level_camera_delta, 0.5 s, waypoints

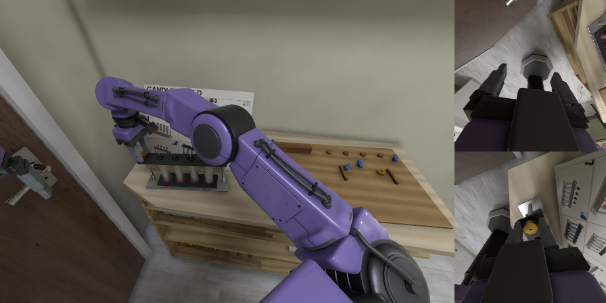R -280 434 450, 0 100 -1, 28 0 96, 36. L -412 320 195, 0 100 0, 83 0 56, 94. Base. Head -34 43. Camera 1426, 0 69 73, 100 0 0

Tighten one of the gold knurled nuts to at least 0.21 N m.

R500500501500359500500 L500500500 B500500500
